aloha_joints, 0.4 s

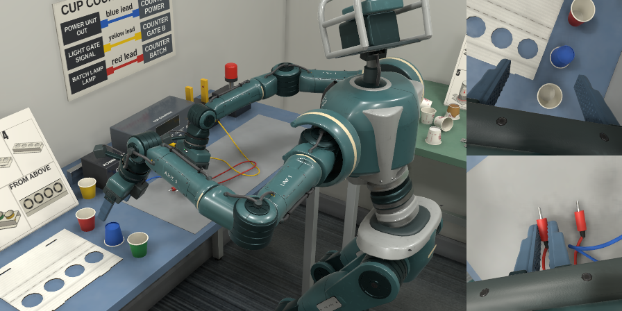R joints 91 -19 -98 56 94 -64 5, 457 236 39, 11 30 -95, 94 -34 0, 11. L joints 101 99 -88 107 83 -74 17, 416 535 153, 49 8 -87, 16 -99 0, 80. Torso joints 316. Base. Camera -502 1324 940, 51 -71 -49, -82 -58 -2
[1.771, 1.728, -1.538, 1.861, 1.455, -1.299, 0.297, 0.73, 1.583, -0.331, -1.719, 0.983, 1.635, -1.124, 0.094, 0.10, 0.316, 0.000, 0.000, 0.000]

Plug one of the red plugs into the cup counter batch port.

[1.778, 1.724, -1.528, 1.858, 1.459, -1.315, 0.296, 0.73, 1.735, -0.159, -1.735, 1.338, 1.622, -1.119, 0.481, 0.00, 0.311, 0.000, 0.000, 0.000]
